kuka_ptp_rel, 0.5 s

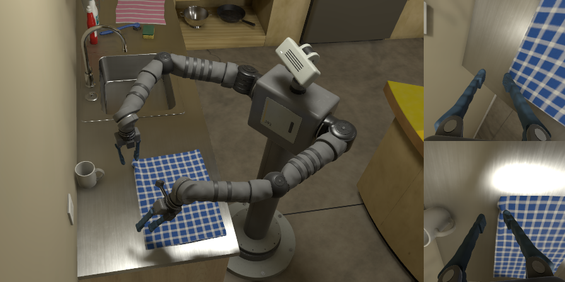R joints 106 55 -111 81 -111 100 106, 584 -420 78, 0 0 -100, -91 40 0, 44. L joints 84 -5 -75 41 -131 71 -90, 777 -120 97, 47 -35 -81, -75 33 -58, 44. Camera 1343 523 1567, -55 -38 -75, -64 76 8

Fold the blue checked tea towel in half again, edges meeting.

R: PTP_REL {A1 0.49, A2 -7.38, A3 0.34, A4 -2.70, A5 2.47, A6 0.33, A7 -21.75}
R: GRIP(40.6)
L: PTP_REL {A1 3.15, A2 7.22, A3 -4.55, A4 27.51, A5 -8.57, A6 24.76, A7 36.94}
L: GRIP(40.8)
